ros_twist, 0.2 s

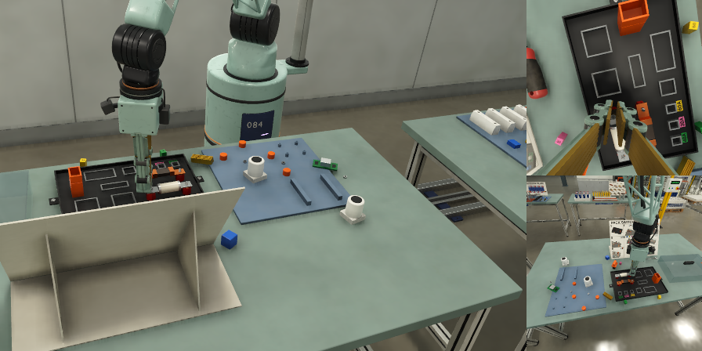R 610 -507 856, 1 0 -100, -94 35 -1, 9. Base. Camera 1671 -719 1617, -74 37 -56, 38 92 10

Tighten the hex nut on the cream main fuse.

twist: {linear: {x: -0.017, y: 0.014, z: 0.000}, angular: {x: 0.02, y: -0.02, z: -1.51}}
gripper: {position: 0.000}
cmd_vel: {linear: {x: 0.000, y: 0.000}, angular: {z: 0.00}}
